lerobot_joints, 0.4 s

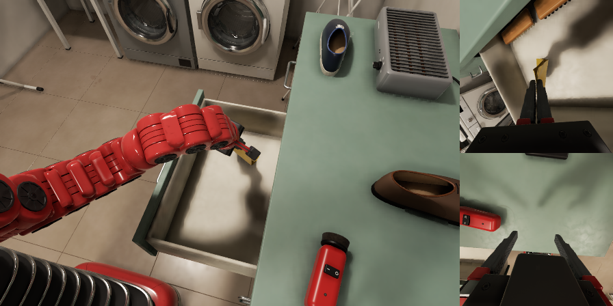R joints -42 32 12 1 -3 -34 19, 667 89 292, 0 0 -100, 0 -100 0, 80. L joints 36 5 16 28 17 -34 131, 430 581 126, 15 46 -88, -27 -83 -48, 2. Torso joints 713. Camera 522 161 770, -15 51 -85, 97 25 -2
{"right_j1.pos": -42.1, "right_j2.pos": 32.3, "right_j3.pos": 11.6, "right_j4.pos": 1.3, "right_j5.pos": -2.9, "right_j6.pos": -33.8, "right_j7.pos": 18.7, "right_grip.pos": 100, "left_j1.pos": 35.6, "left_j2.pos": 5.5, "left_j3.pos": 16.5, "left_j4.pos": 27.8, "left_j5.pos": 16.6, "left_j6.pos": -34.4, "left_j7.pos": 131.1, "left_grip.pos": 3, "t1.pos": 713.0}

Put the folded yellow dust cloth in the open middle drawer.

{"right_j1.pos": -42.2, "right_j2.pos": 32.3, "right_j3.pos": 11.6, "right_j4.pos": 1.3, "right_j5.pos": -2.9, "right_j6.pos": -33.8, "right_j7.pos": 18.7, "right_grip.pos": 100, "left_j1.pos": 31.3, "left_j2.pos": 0.7, "left_j3.pos": 16.2, "left_j4.pos": 29.6, "left_j5.pos": 10.2, "left_j6.pos": -32.1, "left_j7.pos": 139.7, "left_grip.pos": 0, "t1.pos": 712.6}
